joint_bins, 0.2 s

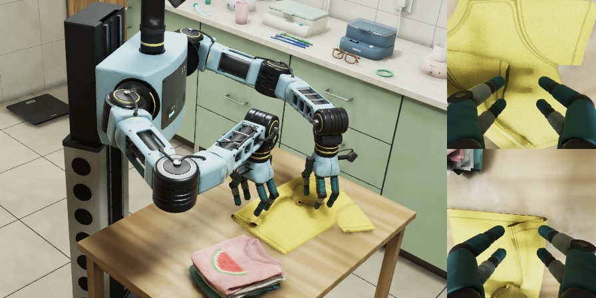R joints 81 50 -82 125 86 -94 -80, 380 -147 863, 0 0 -100, -90 45 0, 45, tips 19 -30 131, 19 30 131, -19 30 131, -19 -30 131. L joints 81 -1 -79 57 -104 94 0, 533 -38 851, 0 0 -100, 55 -83 0, 45, tips 19 30 131, 19 -30 131, -19 -30 131, -19 30 131. Torso joints 605. Base. Camera 604 -1472 1766, -20 85 -49, 96 26 7

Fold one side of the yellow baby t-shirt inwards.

128 128 128 128 128 128 128 102 128 128 128 128 128 128 128 128 128 128 128 128 130 127 129 126 129 130 127 102 128 128 128 128 128 128 128 128 128 128 128 128 128 128 128 128
